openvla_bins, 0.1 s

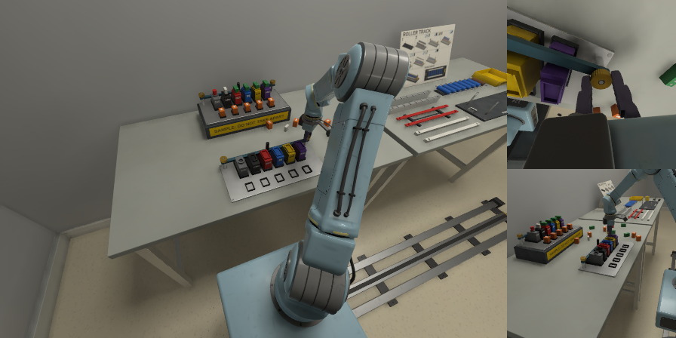R 220 -129 828, -1 64 77, 58 -62 52, 26. Base. Head -20 50. Camera 615, 0 -64 -77

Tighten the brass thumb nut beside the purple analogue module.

126 127 129 128 156 163 0 128 128 128 128 128
